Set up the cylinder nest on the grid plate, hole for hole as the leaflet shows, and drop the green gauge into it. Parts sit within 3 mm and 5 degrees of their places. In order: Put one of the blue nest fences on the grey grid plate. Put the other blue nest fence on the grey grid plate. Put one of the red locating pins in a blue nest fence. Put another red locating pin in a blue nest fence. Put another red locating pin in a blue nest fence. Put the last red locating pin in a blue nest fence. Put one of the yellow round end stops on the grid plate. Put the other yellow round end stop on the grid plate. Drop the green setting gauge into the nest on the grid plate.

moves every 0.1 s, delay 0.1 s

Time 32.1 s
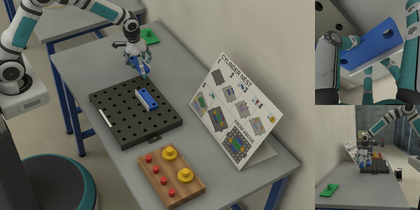C546 R474813629514599510583483552049t500466647i593469644m517526646r483526646l405469643e389695591

R486488450
R485496449499501500500m492478490r507479491l497499498
R485502449
R485509450500501500500
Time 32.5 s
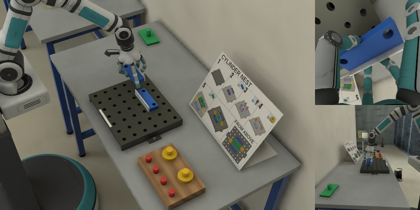C546 R469809607514599509584483551049t500465647i593469644m517526646r482526646l403468642e380689582

R485513451
R486516451499501500500m493477489
R486517452
R485518453499501500500
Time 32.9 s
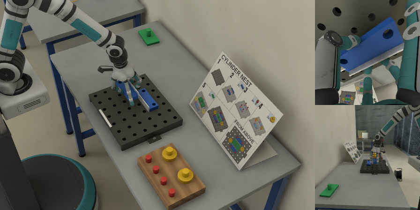C546 R463816586514599509585483550049t500465647i593469644m517526646r482526646l402468641e377687575

R486517455m494477489r506479490
R488513464499501500500
R492508476
R496503488
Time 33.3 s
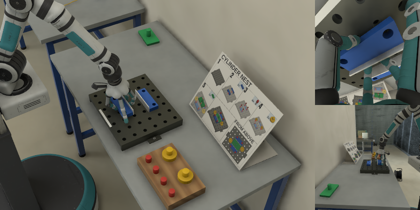C546 R458823569514599509585483549049t500465647i593469644m518525646r483526646l402468641e378688570

Rt500529485m494477490r505479491
hold
hold
hold
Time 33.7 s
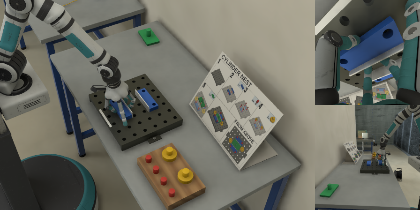C546 R458824567514599508585483550049t500465647i593469644m518525646r483526646l402468641e379688569

Rm495477490r504479491
R499499500
hold
hold
R499498500r503479492
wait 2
R499501501500501500500m496477491
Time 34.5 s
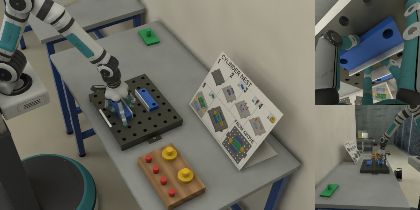C546 R458824568514599508585483549049t500465647i593469644m518525646r482525646l402468641e379688569

R500503501500501501500
R500503501
R499502500m497477490r502479491
R499501499
